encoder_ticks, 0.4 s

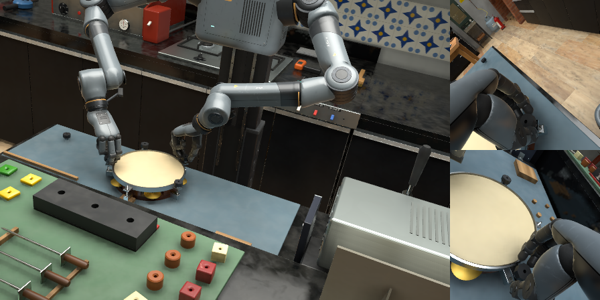R joints 21 68 -53 109 68 -33 -14, 497 -234 80, -1 -1 -100, 62 79 -2, 31, tips 17 23 124, 26 70 124, 6 71 125, -13 40 66. L joints 47 42 -81 111 73 -46 -36, 374 -36 80, 1 2 -100, 29 96 2, 18, tips 16 -29 124, 25 -63 124, 6 -63 124, -13 -42 57. Torso joints 940. Base. Camera 1590 373 815, -85 -20 -48, -30 94 14
2286,2822,1447,3284,2823,1669,1893,31,17,23,124,26,70,124,6,71,125,-13,40,66,2584,2521,1129,3310,2879,1527,1642,18,16,-29,124,25,-63,124,6,-63,124,-13,-42,57,940,0,0,2048

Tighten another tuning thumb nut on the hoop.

2427,2744,1446,3095,3228,1379,1212,31,17,23,124,26,70,124,6,71,125,-13,40,66,2702,2373,1127,3111,3179,1236,1063,3,18,-39,121,25,-60,123,6,-59,123,-13,-41,58,939,0,0,2048
